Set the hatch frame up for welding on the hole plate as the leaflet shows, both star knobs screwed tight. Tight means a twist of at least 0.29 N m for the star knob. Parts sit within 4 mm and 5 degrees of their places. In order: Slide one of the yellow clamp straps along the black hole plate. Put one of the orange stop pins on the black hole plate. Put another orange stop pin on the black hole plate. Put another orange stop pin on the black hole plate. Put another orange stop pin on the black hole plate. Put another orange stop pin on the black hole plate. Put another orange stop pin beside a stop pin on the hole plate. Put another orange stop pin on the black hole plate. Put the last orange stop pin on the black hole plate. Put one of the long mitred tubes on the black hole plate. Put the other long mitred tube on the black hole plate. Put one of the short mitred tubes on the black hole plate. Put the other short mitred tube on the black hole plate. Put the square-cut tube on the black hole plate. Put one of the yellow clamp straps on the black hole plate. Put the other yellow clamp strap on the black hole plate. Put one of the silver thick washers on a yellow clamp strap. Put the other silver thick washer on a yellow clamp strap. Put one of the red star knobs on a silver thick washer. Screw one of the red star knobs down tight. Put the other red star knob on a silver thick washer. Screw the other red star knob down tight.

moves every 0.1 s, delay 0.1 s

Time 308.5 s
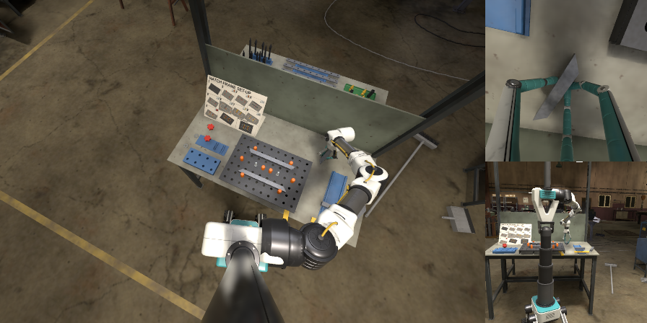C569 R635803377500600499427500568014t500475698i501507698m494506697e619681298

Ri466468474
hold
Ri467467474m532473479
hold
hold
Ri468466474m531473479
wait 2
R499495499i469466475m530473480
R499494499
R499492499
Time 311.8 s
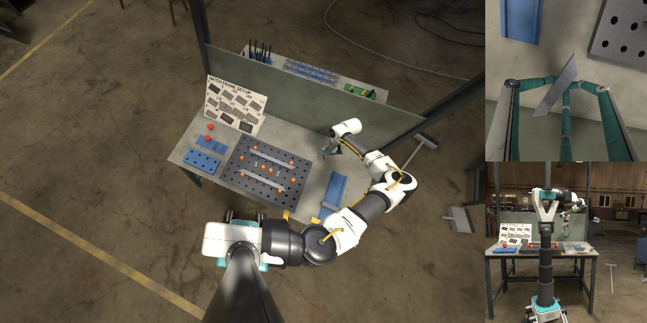C569 R627777372501600500423501564013t500472698i501504698m493503697e631665285

R448489473501489499500i477465479m523472484
R447490472501488499500e507495486
R448491472501488499500
R448491472501489499500
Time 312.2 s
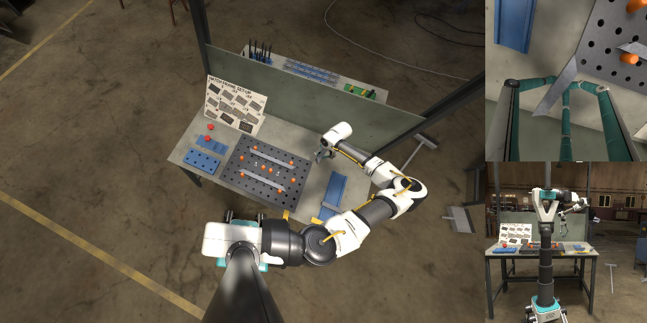C569 R613774365502600501417501556013t500472698i501504698m493503697e633664281

R448491471501490499500
R449493470501491499500i477466479m522471483
R451496468501492500500
R453500466501494500500e502502495
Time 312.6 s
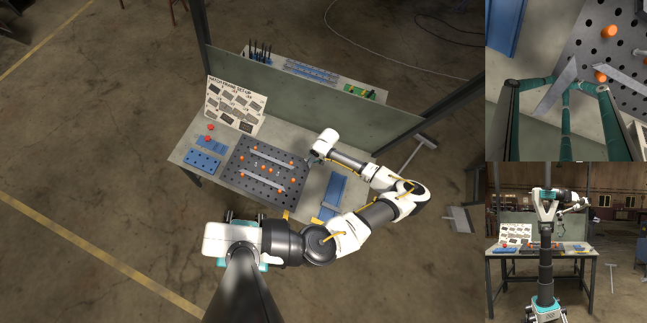C569 R596772357503600503411501545013t500472698i501504698m493503697e635664278

R455501464501496500500
R455501464501496500500
R457501464
R460502466500497500500t500543483i478466480
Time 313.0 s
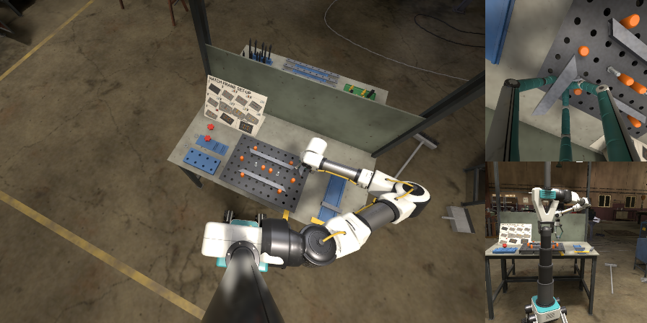C569 R582772346503600504408501540013t500472698i501503698m493503697e635665278

R465503468
R471505473500498500500
R476507476500498500500
R481509480
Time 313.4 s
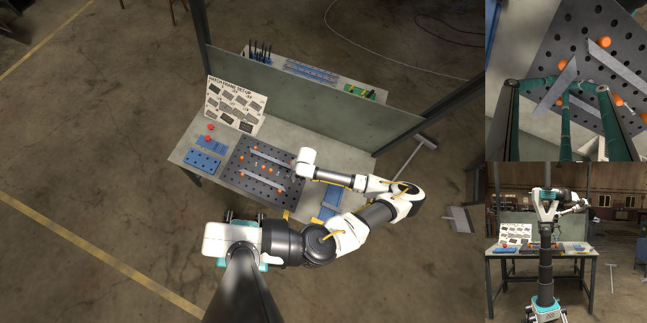C569 R570774336503600505407501537013t500472698i501503698m493503697e634668278

R484510484
R488510488e499505502
R491508491
R493505493
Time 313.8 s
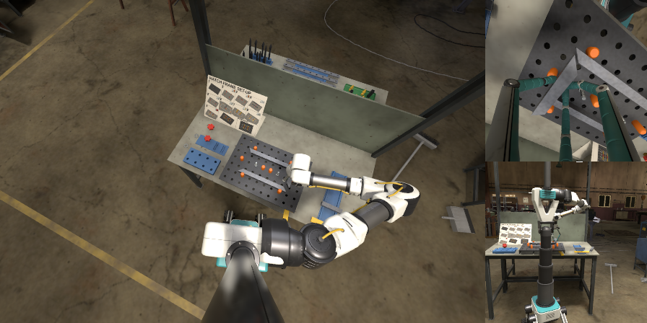C569 R565777330503600505407501536013t500472698i501503698m493503697e633671280

hold
hold
hold
hold
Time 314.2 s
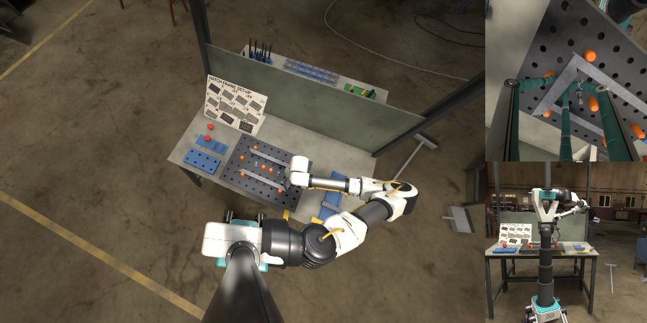C569 R563778329503600505407501536013t500472698i501503698m493503697e633671280

hold
hold
R499499500i479467481
hold
R499500500
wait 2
R499498499
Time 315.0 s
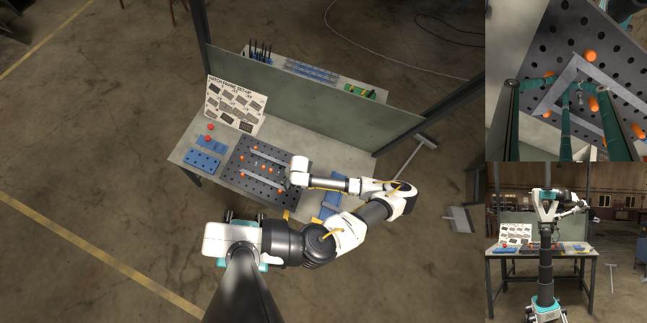C569 R563779329503600505407501536013t500472698i501503698m493503697e633671280

hold
R499499499501500499500
R499503499503499498500
R499507498504498498500
R499510498505498498500
R499511498504498498500
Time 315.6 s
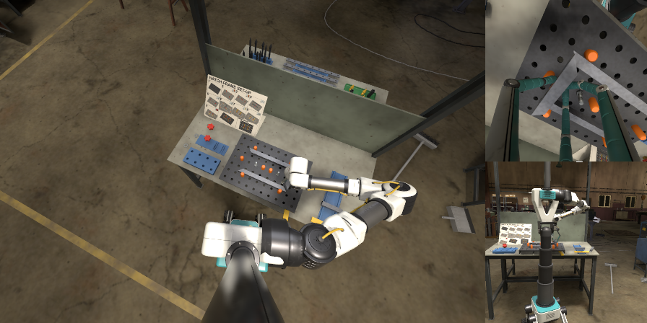C569 R564780329504600507406502535013t500472698i501503698m493503697e633672280

R498510498
R498508498
hold
R499501499
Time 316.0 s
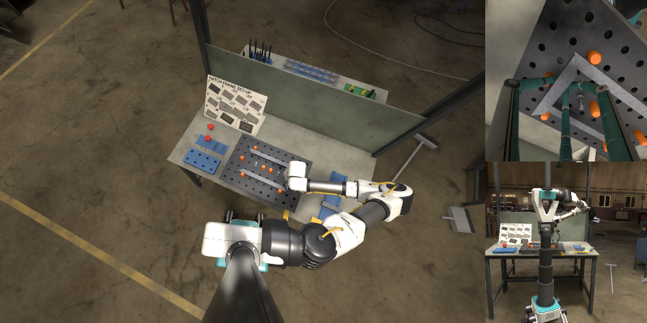C569 R564784329506599510406502534013t500472698i501503698m493503697e632675280

hold
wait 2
R499499499
R499499499500501500500
R499500499
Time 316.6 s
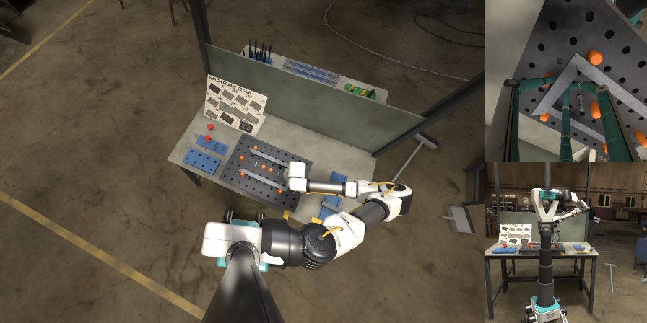C569 R564785329506599510406502534013t500472698i501503698m493503697e632675280

R498501499
R498502499
R499502499
R499503500
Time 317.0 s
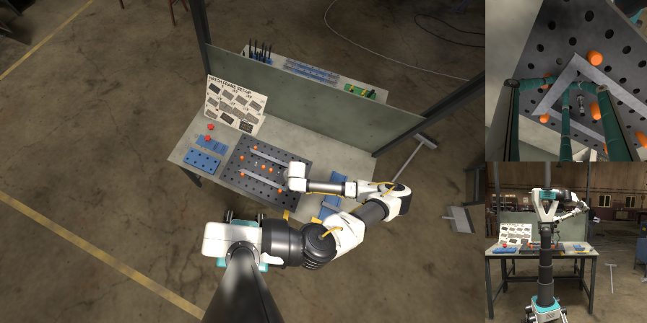C569 R563786329505599510406502535013t500472698i501503698m493503697e632676280

R499504500
R499505500i480467482m523471483
R499505500
R500505500
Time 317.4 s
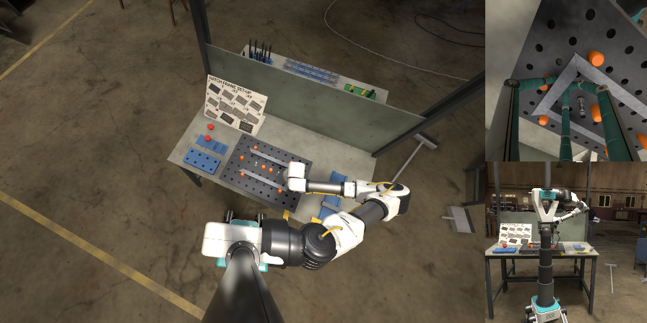C569 R564787329505599510406502535013t500472698i501503698m493503697e632676281

R500505500
R500505499
R499506498
R499506498
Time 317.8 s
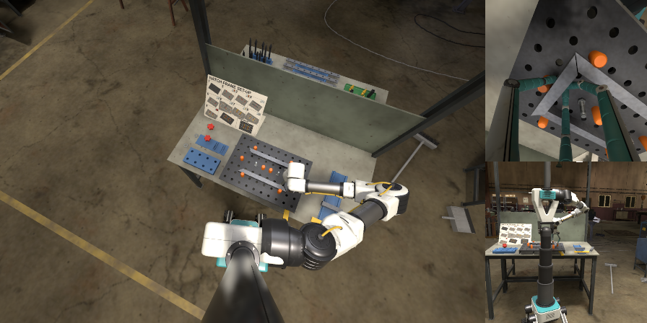C569 R564790329505599510406502535013t500472698i501503698m493503697e631677281

R499506499
R499504500
R498502500
R498501499
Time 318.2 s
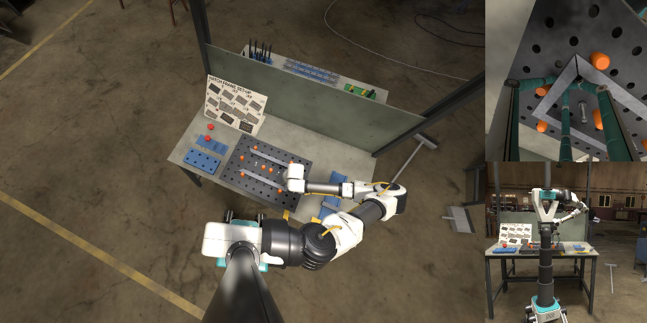C569 R564792329506599510406502535013t500472698i501503698m493503697e631679281

hold
R499498499
hold
hold
hold
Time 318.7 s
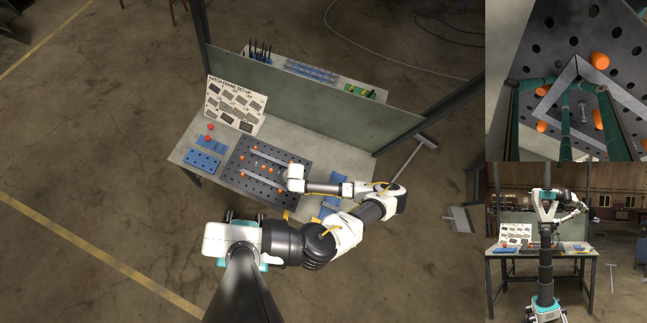C569 R564792329506599510406502535013t500472698i501503698m493502697e631679281

hold
hold
R499499499
hold
R498500499
Rt500544482i481468482
hold
hold
R499498499
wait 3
R499499499t500528491i485486491m516485491
Rt500505499i498496499m503497499
Rt500499500i501500500m499500500
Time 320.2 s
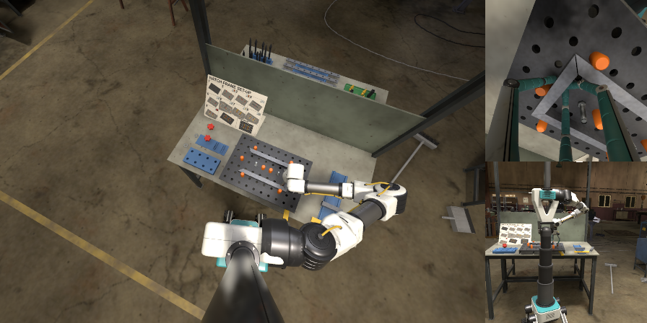C569 R564792329505599510406502535013t500472698i501503698m493503697e631679281

Rt500498500i502500500m499500500
Rt500498500m498500500
Rt500498500i502500500m498500500
Rt500493500i511504500m489506500
Rt500486501i525511501m478513501
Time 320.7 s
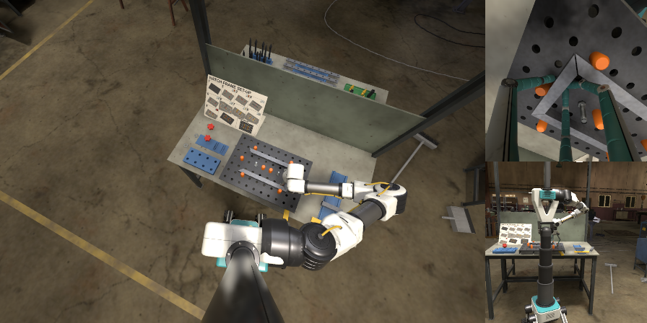C569 R564792329506599510406502535020t500468698i503505698m490504698e631679281

Rt500489501i528513501m482512502
Rt500495500
Rt500502500i521510502
Ri522509502
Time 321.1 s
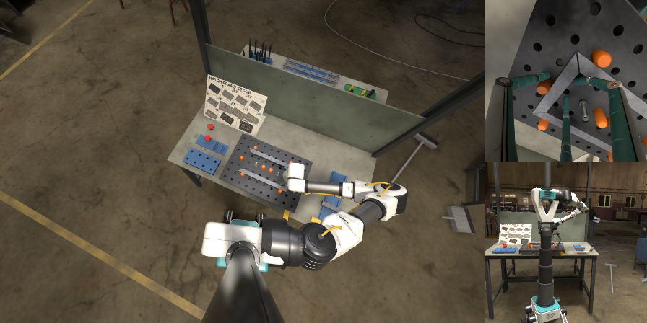C569 R564791330505599510406502535054t500456699i518513697m470517700e631678281

Ri524510503
R496501496i525510503
Ri527510503
Ri528511502
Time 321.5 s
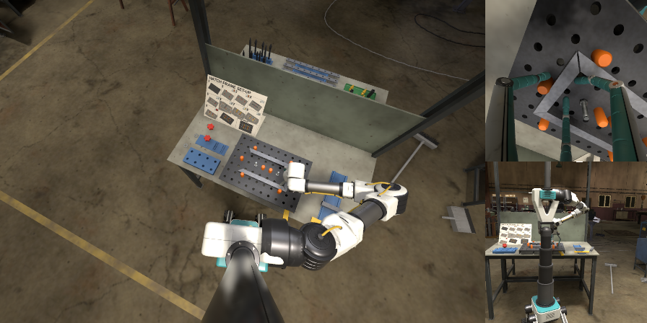C569 R564791330505599510406501535056t500457699i521515698m470517700e631678281

Ri529511502
Ri530511502
Ri531511502
Ri532511502
Rt500502501i533512502
Ri534512502
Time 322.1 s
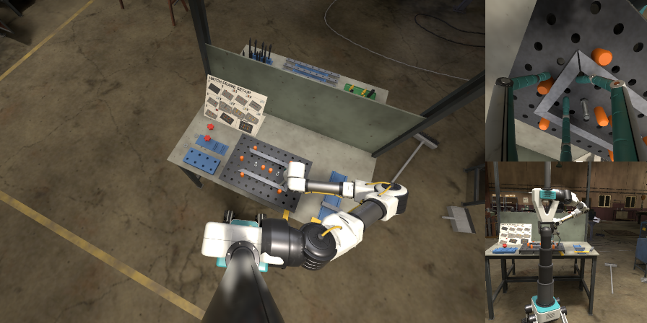C569 R564791330505599509407501536058t500457700i524516699m470517700e630678281

Rt500502500i535512501
Ri536512501
Ri537513501
Ri538513500
Ri538513500
Ri539513500
Ri540514500
Ri541514500
Ri542514499
hold
Ri543514499
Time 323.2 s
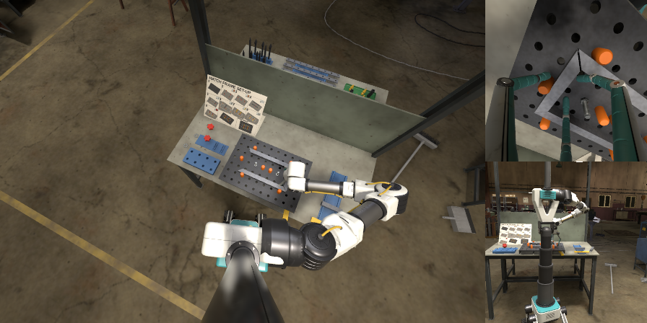C569 R564791330505599509407501536059t500457700i526516700m470517700e630678281

Ri543515498
Rt500502499i543514498
hold
hold
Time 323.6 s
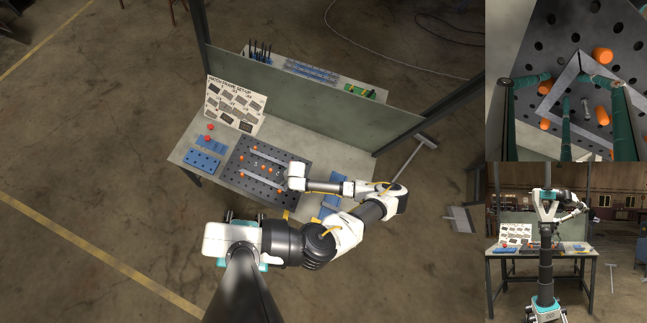C569 R564791330505599509407501536060t500457700i527517700m470517700e630678281

hold
Ri543514498
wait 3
Rt500502501i544514499
hold
hold
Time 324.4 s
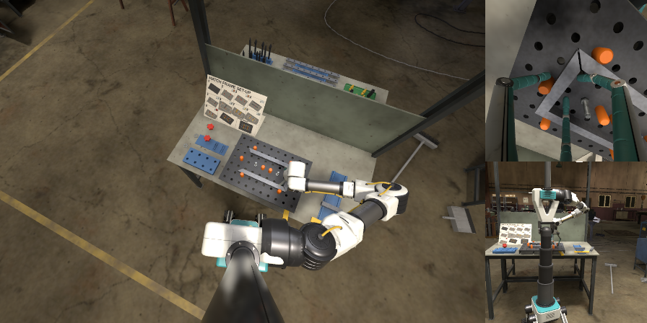C569 R564791330505599509407501537060t500458700i527516700m470517700e630678281

Ri544514498
hold
hold
Rt500501499
hold
hold
hold
Rt500502500
hold
Ri544514498
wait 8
Rt500503500
hold
hold
hold
hold
R494503493
R494502493
R494500493
